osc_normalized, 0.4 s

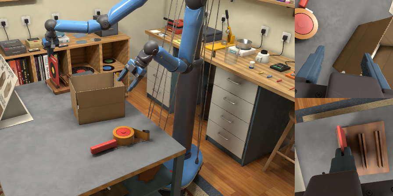R 681 -462 228, 3 -36 -93, -100 -4 -2, 3. L 509 235 270, 53 -21 -82, 23 -90 38, 70. Base. Camera 1162 1431 931, -49 -73 -48, -84 54 3

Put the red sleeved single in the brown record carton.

[-0.062, 0.313, 0.254, -0.158, 0.020, 0.472, 0.99, 0.000, 0.000, 0.000, 0.000, 0.000, 0.000, -0.48, 0.000, 0.000, 0.000]
